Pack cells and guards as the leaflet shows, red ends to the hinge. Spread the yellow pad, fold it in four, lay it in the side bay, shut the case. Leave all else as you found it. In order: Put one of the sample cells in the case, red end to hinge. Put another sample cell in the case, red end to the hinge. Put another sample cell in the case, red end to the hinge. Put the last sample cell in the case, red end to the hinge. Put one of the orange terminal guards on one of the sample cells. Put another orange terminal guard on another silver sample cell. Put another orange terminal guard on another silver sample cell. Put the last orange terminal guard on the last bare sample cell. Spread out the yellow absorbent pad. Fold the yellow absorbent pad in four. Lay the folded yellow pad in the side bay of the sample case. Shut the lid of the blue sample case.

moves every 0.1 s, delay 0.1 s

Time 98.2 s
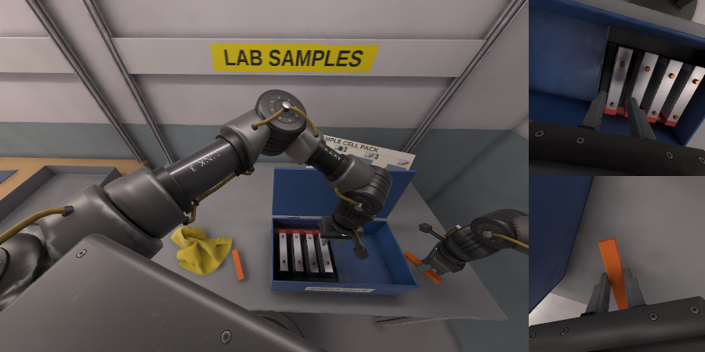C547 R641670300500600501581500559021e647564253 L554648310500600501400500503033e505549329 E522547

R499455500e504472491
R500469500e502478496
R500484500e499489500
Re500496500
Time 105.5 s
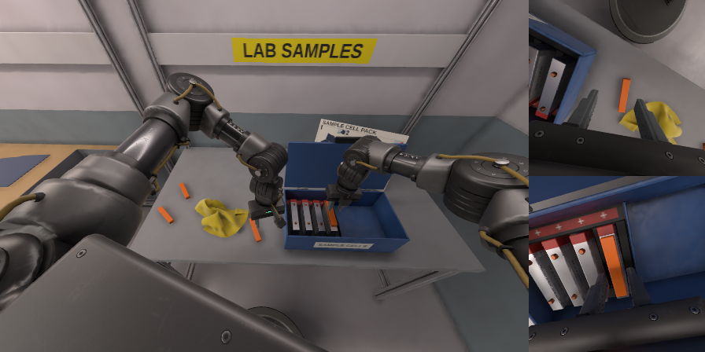C547 R570654348500600501600500497031e598560299 L499650331500600500404500474056e452548353 E522547

R499495500e500498500 L479544524500495500500e480531501
Re499498500 L489546512
L497534505501499500500
L501519500
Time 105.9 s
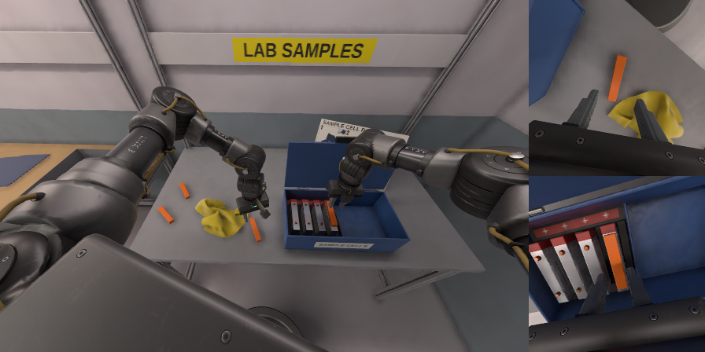C547 R570650348500600500600500497031e598558299 L489665342500600499406500466056e442558354 E522547

hold
hold
R500500500
L500502500
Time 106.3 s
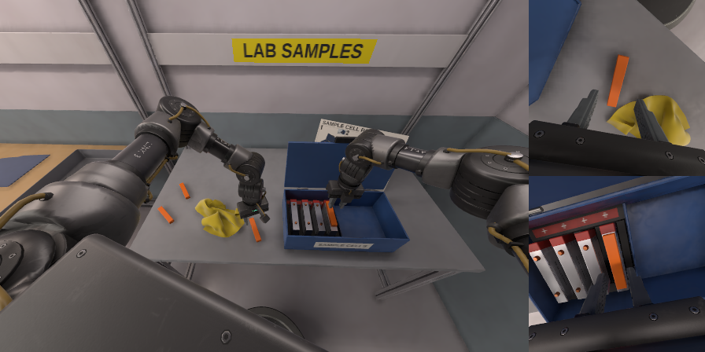C547 R570650348500600500600500497031e598558299 L489670342500600500406500466056e443562354 E522547

L501512500
L501524499500500500486
L500534500
L500537500
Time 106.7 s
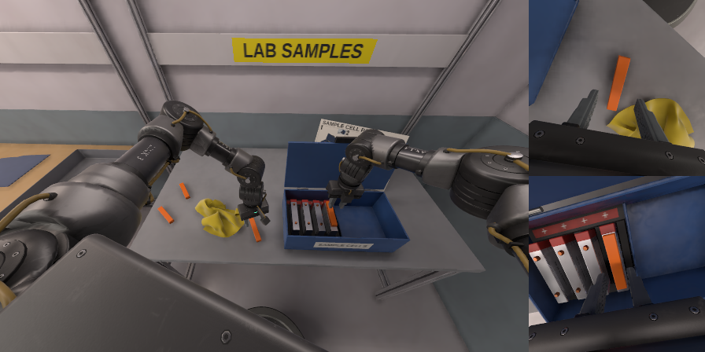C547 R570650348500600500600500497031e598558299 L489675342500600500406500466056e444566353 E522547

L500531500
L500522500
L500510500
L500503499
